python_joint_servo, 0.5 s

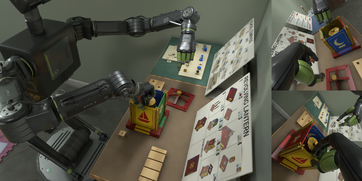R joints 101 39 -93 91 116 -53 -46, 527 -63 935, 24 7 -97, 2 100 8, 12, tips 15 33 124, 24 60 125, 7 60 125, -10 40 66, -22 39 60. L joints 86 29 -50 47 104 -94 -60, 603 189 976, 2 -18 -98, -14 97 -18, 22, tips 15 -21 124, 15 -73 125, 7 -43 74, -10 -40 66, -22 -39 59. Torso joints 291. Base. Camera 747 -643 1540, -30 70 -65, 92 38 -2
right.servo_j([1.768, 0.673, -1.629, 1.589, 2.025, -0.928, -0.804])
right.gripper.move(0.012)
right.move_thumb(0.015, 0.033, 0.124)
right.move_index(0.024, 0.060, 0.125)
right.move_middle(0.007, 0.060, 0.125)
right.move_ring(-0.010, 0.040, 0.066)
right.move_little(-0.022, 0.039, 0.060)
left.servo_j([1.498, 0.502, -0.869, 0.820, 1.809, -1.638, -1.049])
left.gripper.move(0.022)
left.move_thumb(0.015, -0.021, 0.124)
left.move_index(0.015, -0.073, 0.125)
left.move_middle(0.007, -0.043, 0.074)
left.move_ring(-0.010, -0.040, 0.066)
left.move_little(-0.022, -0.039, 0.059)
torso.move(0.291)
base.move(0.000, 0.000, 0.000)

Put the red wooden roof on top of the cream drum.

right.servo_j([1.803, 0.683, -1.590, 1.532, 2.094, -1.011, -0.840])
right.gripper.move(0.019)
right.move_thumb(0.015, 0.029, 0.124)
right.move_index(0.024, 0.065, 0.125)
right.move_middle(0.007, 0.065, 0.125)
right.move_little(-0.021, 0.039, 0.059)
left.servo_j([1.431, 0.580, -0.926, 1.069, 1.666, -1.454, -0.700])
left.move_little(-0.021, -0.039, 0.060)
torso.move(0.294)
